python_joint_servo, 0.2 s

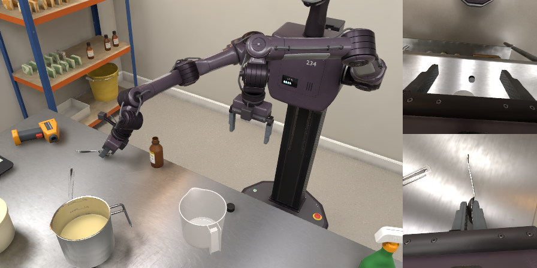R joints 69 41 -51 42 -63 -59 -49, 676 -540 919, 24 -56 -80, -92 -39 0, 9. L joints 129 -2 -113 69 -84 44 156, 512 -31 1114, 0 0 -100, 0 100 0, 110. Torso joints 705. Camera 1388 319 1804, -69 -41 -60, -52 85 1
right.servo_j([1.213, 0.708, -0.896, 0.731, -1.098, -1.035, -0.859])
right.gripper.move(0.009)
left.servo_j([2.246, -0.044, -1.967, 1.198, -1.461, 0.773, 2.717])
left.gripper.move(0.110)
torso.move(0.705)

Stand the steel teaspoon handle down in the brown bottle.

right.servo_j([1.233, 0.721, -0.853, 0.761, -1.170, -1.049, -0.819])
right.gripper.move(0.000)
left.servo_j([2.247, -0.041, -1.965, 1.202, -1.462, 0.772, 2.719])
